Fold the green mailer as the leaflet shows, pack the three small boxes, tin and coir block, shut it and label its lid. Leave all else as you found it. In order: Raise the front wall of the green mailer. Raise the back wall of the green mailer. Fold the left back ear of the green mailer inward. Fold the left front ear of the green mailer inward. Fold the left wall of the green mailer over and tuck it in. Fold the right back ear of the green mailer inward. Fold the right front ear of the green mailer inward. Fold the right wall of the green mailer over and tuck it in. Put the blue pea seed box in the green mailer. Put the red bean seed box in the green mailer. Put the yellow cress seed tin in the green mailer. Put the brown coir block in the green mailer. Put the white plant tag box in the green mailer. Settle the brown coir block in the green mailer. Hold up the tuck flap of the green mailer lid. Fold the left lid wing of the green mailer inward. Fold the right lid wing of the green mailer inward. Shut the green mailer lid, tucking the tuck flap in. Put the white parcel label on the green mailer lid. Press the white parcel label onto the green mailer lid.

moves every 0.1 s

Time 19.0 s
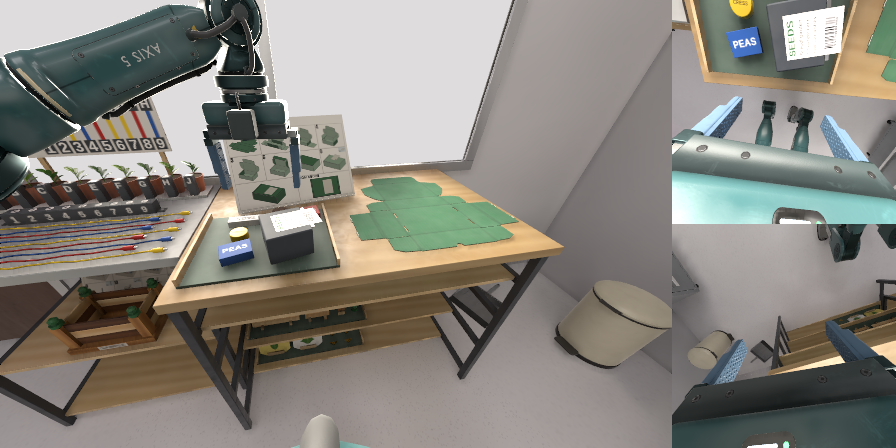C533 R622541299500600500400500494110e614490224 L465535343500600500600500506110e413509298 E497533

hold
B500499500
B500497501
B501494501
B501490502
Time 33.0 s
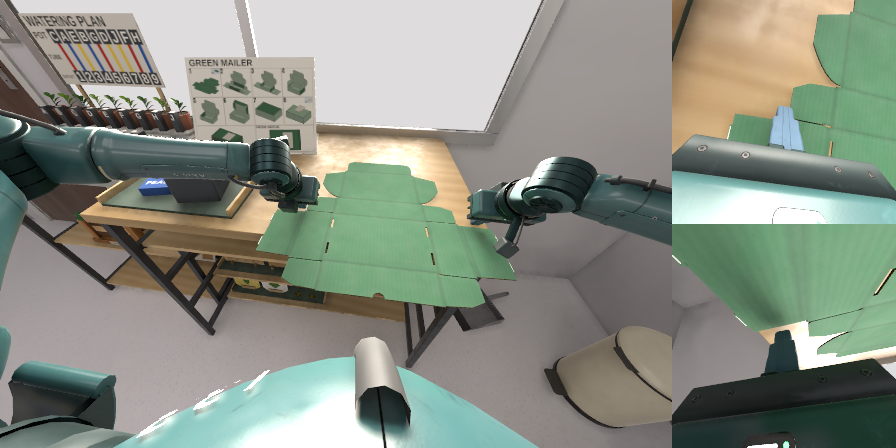C543 R577583349508582557401498517000e625536263 L477582365508582557599499488000e402525311 E508543

R498485482490510520500 L532481492485480493527
R498486478488512524500 L541487489482476491500
R497487477488512525500 L542492487481475491521
R497490476488512525500 L542497487481475491500
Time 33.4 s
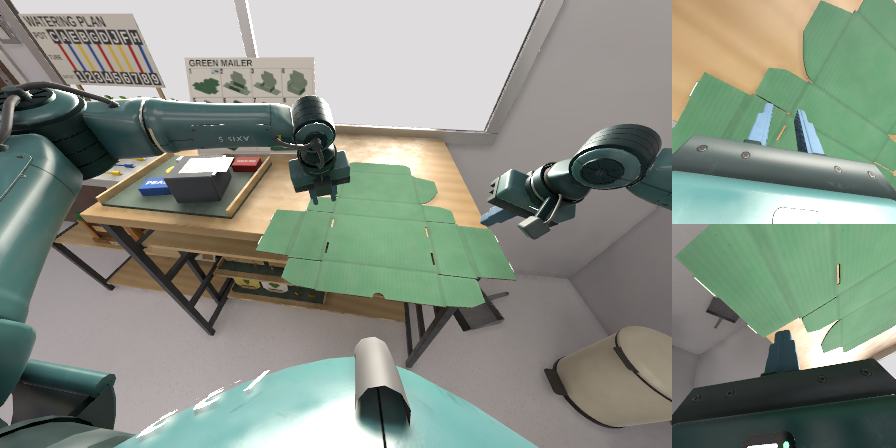C543 R576576340487589543411470535000e628535256 L493576360503593536597488523036e420522318 E508543

R497493475488512525500 L543500488481476491517e542500510
R497495475488512524500 L543502488481476491500e541505508
R498497474488512524500 L542502488482476491517e539509506
R498498474488512525500 L542503488482476491500
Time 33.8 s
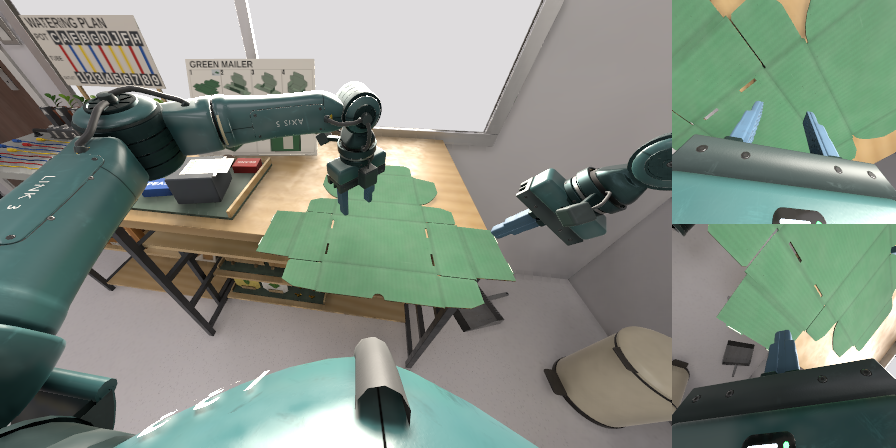C543 R575575329462587532435450557000e631536245 L511577355508599510579488560062e438525322 E508543

R498498475488512523500 L540501489483477492500
R499499485492507514500 L525501493489486495500
Re500507495 L508500498e505504500
R499500500e500511501 L499500501500499499500e497499500
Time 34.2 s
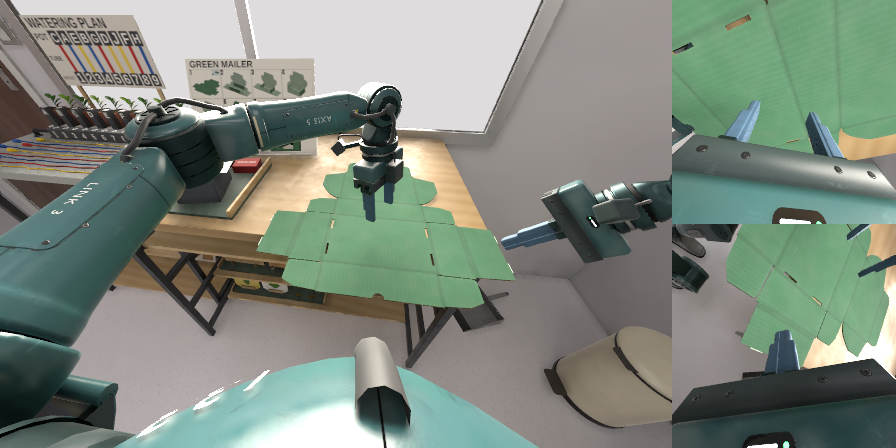C543 R575574323446580527454445570000e632538238 L523577352515599495563494577065e447528322 E508543

Re499511501 Le498499500
Re499510502 L500500500
Re499511501
Re499512501
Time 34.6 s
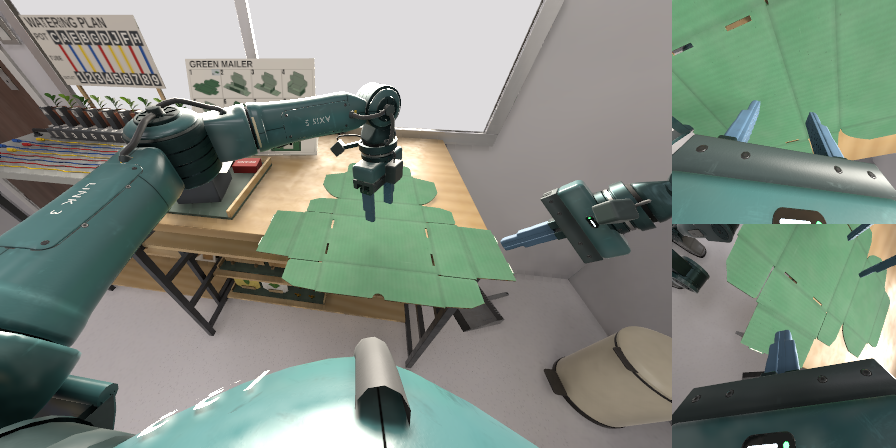C543 R575574322446580527454445570000e632542238 L522577352515599495563494577065e447528322 E508543

Re498513503
Re498514502
Re497516503
Re497517503
